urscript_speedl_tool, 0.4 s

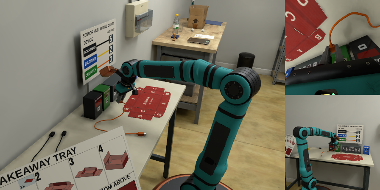R -92 688 1276, -27 94 22, -62 0 -78, 16. Base. Camera 767, 2 45 89, 100 -5 0

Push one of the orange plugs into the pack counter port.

speedl(in_tool([-0.011, -0.020, 0.023, -0.21, 0.00, -0.54]), a=5)
rq_move(255)
set_base([0.000, 0.000, 0.000])
